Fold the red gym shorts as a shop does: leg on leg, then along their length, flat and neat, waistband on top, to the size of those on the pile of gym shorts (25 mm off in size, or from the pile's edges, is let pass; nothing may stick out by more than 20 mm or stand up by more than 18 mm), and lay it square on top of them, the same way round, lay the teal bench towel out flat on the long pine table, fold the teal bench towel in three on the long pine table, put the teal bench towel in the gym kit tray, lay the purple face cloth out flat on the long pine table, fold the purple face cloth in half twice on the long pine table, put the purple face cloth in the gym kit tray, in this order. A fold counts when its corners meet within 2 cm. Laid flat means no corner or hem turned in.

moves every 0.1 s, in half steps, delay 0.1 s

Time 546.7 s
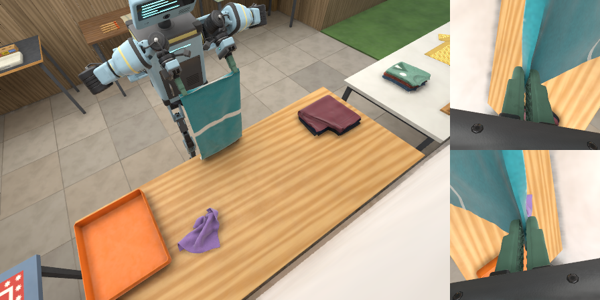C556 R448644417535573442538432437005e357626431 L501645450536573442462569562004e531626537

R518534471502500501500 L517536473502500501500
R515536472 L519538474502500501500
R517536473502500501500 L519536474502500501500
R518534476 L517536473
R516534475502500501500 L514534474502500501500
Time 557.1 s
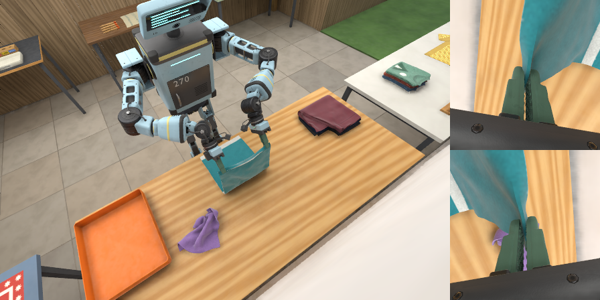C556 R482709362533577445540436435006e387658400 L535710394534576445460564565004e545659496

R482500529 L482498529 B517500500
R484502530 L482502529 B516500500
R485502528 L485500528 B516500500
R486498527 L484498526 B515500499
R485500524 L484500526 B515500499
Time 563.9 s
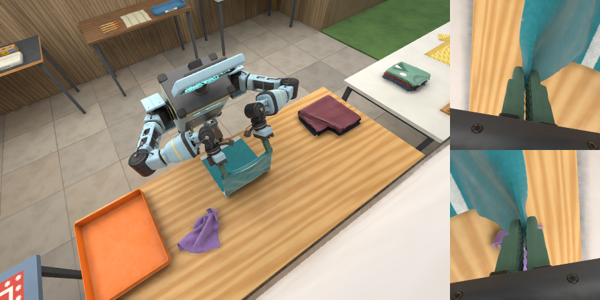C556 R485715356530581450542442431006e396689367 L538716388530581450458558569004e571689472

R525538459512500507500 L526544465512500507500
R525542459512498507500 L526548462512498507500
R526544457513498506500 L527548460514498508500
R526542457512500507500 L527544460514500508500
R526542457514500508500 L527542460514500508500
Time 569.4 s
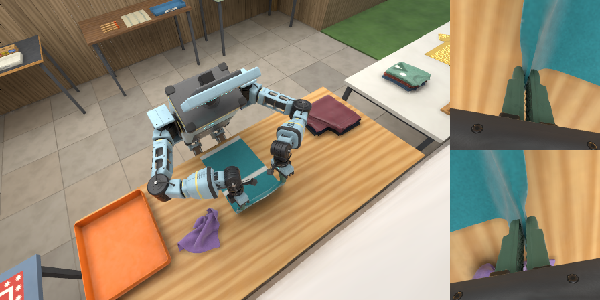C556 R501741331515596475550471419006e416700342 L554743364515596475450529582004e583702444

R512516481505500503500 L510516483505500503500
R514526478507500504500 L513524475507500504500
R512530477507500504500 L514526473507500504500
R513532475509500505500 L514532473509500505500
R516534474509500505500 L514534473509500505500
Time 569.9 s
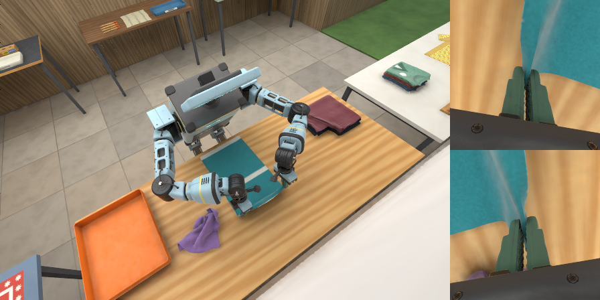C556 R504748325511598481551478417006e421703343 L557749358512598481449522583004e579704439

R517538473509500505500 L515536472510500506500
R517538473510500506500 L516536474510500506500
R516538474510500506500 L515538476510500506500
R515538479510500506500 L514538478510500506500
R514538481510500506500 L513538482510500506500
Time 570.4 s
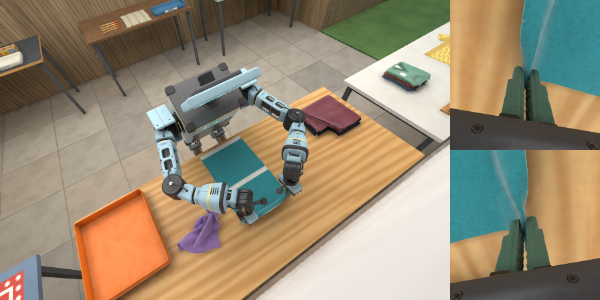C556 R508758319506599491552489415006e431707345 L561759351506599491448511585004e572708432

R515536483509500505500 L514536485509500505500
R512532484509500505500 L513532487509500505500
R507526485507500504500 L510528487507500504500
R504514490 L506518494505500503500
L501506498
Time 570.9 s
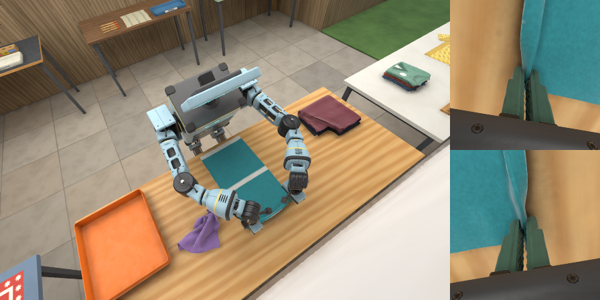C556 R511766315502600498553497415006e440710349 L564767348501600498448503585004e566711426

R500500500
hold
hold
hold
R504500493500500500505 L507500493501500498514
R506502487500500500514 L511502486501500498515
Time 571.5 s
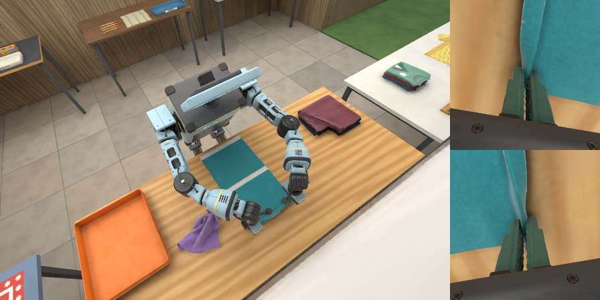C556 R511766314502600497553497415007e440710349 L564767347501600498448503585004e565711425

R509502485 L509502482500500500500
R508502486500502500513 L508500484500500500513
R509500489 L507498488
R507500488500500500513 L505500491500500500514
R508500491 L505500491
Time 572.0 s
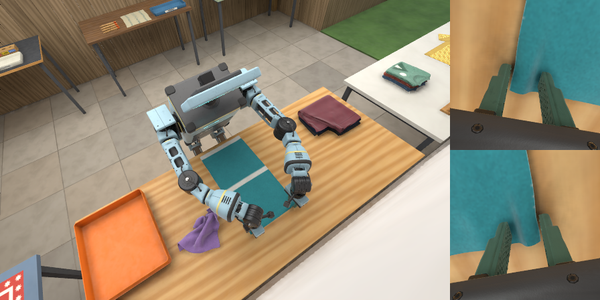C556 R513766311502600498552497415040e446710352 L566767343502600498448502585039e559710421

R504502493 L502500492
R502500497
hold
R500500500
hold
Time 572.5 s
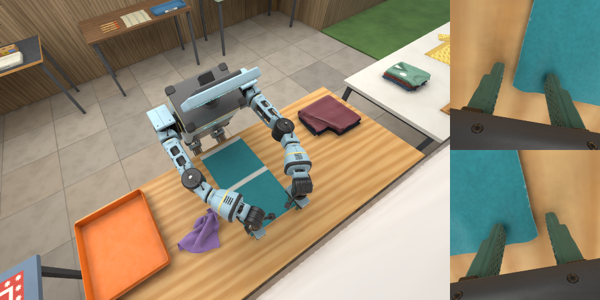C556 R514767310502600498552497415045e448709353 L567767342502600498448503585046e557710420

hold
hold
R497488501 L500488500498500499500
R496476502498500499500 L499476502
R496468502 L499468502
R498470503 L499468502498500499500
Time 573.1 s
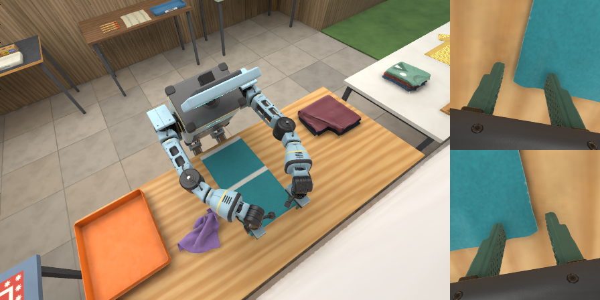C556 R513762310502600497552496415045e446708352 L567763342502600497448504585046e559708421

R497470501498500499500 L501470503
R498472499 L502474504
R500482500e497484498 L502484501
L500494500
L500500500
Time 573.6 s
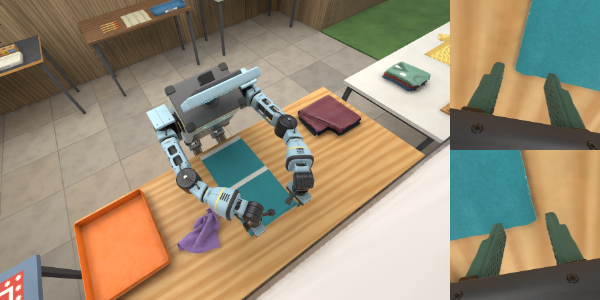C556 R513757310503600496552495415045e444704351 L567757343503600496448505585046e561705422

hold
R500500500
hold
hold
L502500501
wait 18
R501508498 L499508502
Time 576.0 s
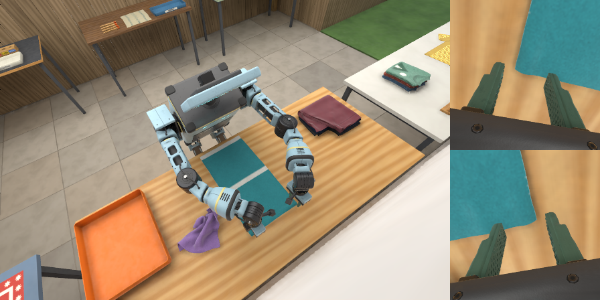C556 R513757310503600496552495415045e444704351 L567757343503600497448504585046e561706422

R499514497502500501504 L499516502502500501500
R498522499503500502500 L499522502503500502500
R500526500505500503500 L497524501503500502504
R497528501505500503500 L499528502503500502500
R497526501503500502500 L501530503505500503500
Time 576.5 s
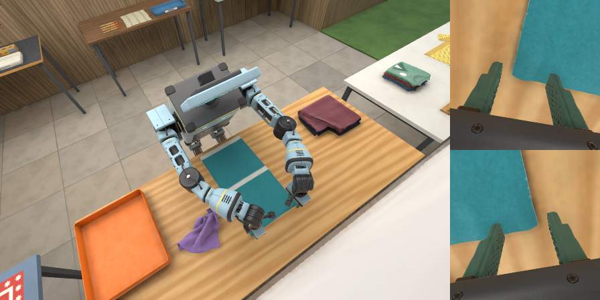C556 R512763310501600499552499415049e447707352 L567763344501600499448502585050e559708421

R498526499503500502500 L499528502
R501526498 L497524501502500501500
R503524499501500503503 L500522500
R503520499 L498520499502500501503
R503510499500500500495 L498512499
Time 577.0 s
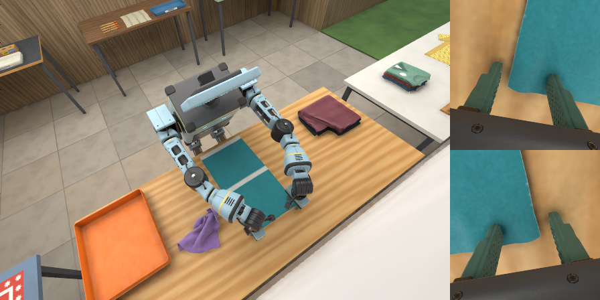C556 R513769310499600501552501415053e452710355 L567769344500600501448499585053e556711419

L500508500500500500495
R501506498 L500508500
R501506498
hold
hold
R500506500498500499495 L500508500500500500494
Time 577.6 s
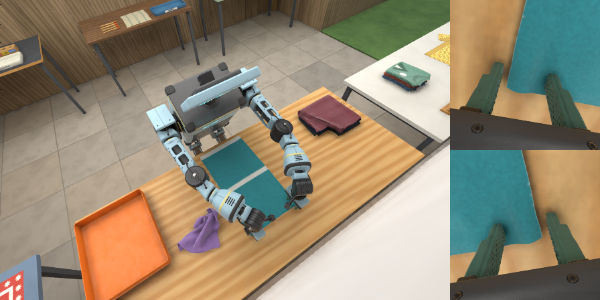C556 R513769310499600501552502415047e452710356 L566769344500600502448498585048e556711419

R499506502498500499488 L500508500500500500488
R497506501
R498506499500500500492 L501508498498498499490
R497506501 L499508502498498499490e515498509
R497506501500500500495 L501508503498500499497
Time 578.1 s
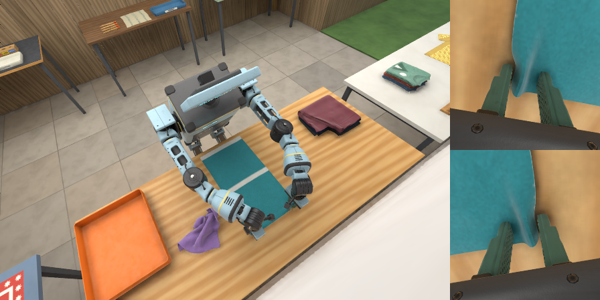C556 R512769311499600501553501415027e449710354 L566769344499600502448498585026e557710420

R496506500 L501510503
R497506501500500500493 L498510503500500500490
R496506502 L500508504
R498506503500500500495 L501508503500500500494
L501508503
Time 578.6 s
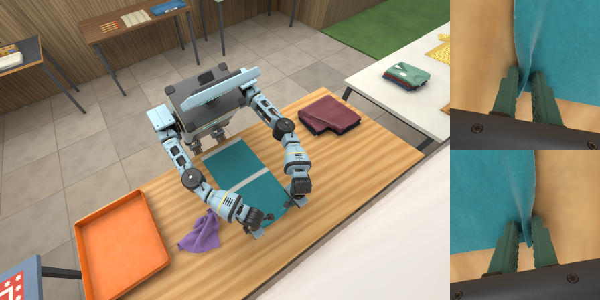C556 R511769311499600501553501415012e447710353 L566769345500600501448499585012e559710421

R498508503500500500496 L500508504500500500495
hold
R496506502 L499510506
R498508503 L499510506
R498508503 L499510506
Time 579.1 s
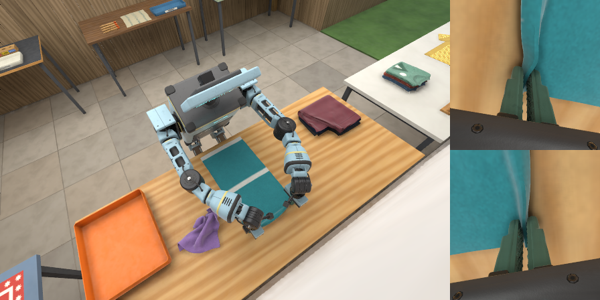C556 R511769312500600501553501415007e446711352 L565769346500600501448499585006e561711423

hold
hold
hold
R499494506498502499500 L502494504
R497478512 L501480506498500499500
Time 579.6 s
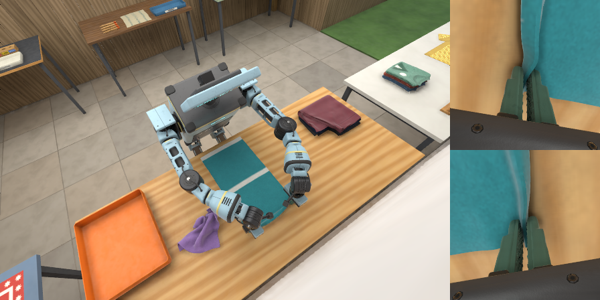C556 R511768313500600500552500415006e444711351 L565768346500600501448499585006e562711423

R492466516498500499500 L497466512497500498490
R488460519497500498500e465480481 L493460519497500498500
R486458522497500498500 L488456523497500498500
R483456524497500498500 L483456527
R479456530 L481458531498500499500
